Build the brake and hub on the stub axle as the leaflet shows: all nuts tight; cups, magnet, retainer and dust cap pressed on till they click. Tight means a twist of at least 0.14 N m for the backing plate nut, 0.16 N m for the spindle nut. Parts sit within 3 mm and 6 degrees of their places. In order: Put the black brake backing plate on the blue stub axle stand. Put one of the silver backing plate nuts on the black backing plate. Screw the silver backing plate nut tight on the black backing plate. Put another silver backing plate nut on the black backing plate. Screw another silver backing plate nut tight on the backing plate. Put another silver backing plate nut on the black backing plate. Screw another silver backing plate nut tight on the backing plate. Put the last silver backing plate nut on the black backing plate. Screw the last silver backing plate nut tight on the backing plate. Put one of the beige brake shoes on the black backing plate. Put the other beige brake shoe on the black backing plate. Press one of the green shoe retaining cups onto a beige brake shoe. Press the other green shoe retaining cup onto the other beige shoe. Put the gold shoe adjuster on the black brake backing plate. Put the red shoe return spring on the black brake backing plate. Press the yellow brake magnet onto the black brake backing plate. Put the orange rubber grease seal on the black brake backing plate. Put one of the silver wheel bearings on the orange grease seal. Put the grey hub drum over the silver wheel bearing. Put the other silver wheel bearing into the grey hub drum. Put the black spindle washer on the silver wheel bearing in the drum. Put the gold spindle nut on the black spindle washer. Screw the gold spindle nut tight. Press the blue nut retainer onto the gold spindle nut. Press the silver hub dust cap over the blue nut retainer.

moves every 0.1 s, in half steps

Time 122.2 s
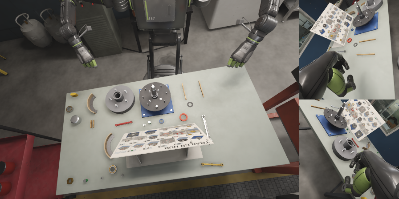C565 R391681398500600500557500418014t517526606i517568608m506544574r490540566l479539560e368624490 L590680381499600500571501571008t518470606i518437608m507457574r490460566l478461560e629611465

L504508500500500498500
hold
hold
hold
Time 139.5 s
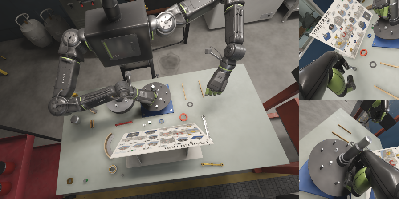C565 R474701342500600503600500500001t518534606i519557608m506545562r490542556l478542551e376650318 L555681344500600500554500584008t518470606i518437608m507457574r490460566l478461560e574611434

R498512502
R498514502
R496516501
R496516501
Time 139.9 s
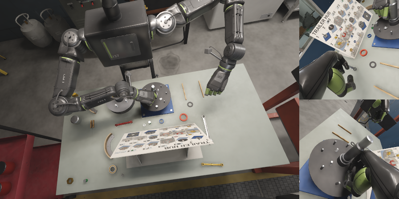C565 R474702342501600503600499500001t518534606i519556606m506545562r490542556l478542551e376651318 L555681344500600500554500584008t518470606i518437608m507457574r490460566l478461560e574611434

hold
hold
hold
R497504496500514502500t500508497i501492497r500501500
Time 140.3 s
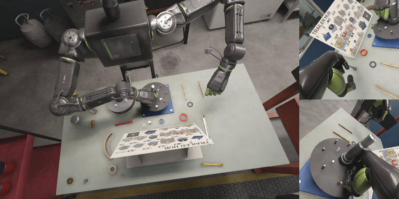C565 R474703343500600503600500500002t518533607i519556607m506545562r490542556l478542551e376652318 L555681344500600500554500584008t518470606i518437608m507457574r490460566l478461560e574611434

R496504498500534502500t501510495i502491496
R495502495500558500500e514538514
R495502495500576500500
R494502497502588500500
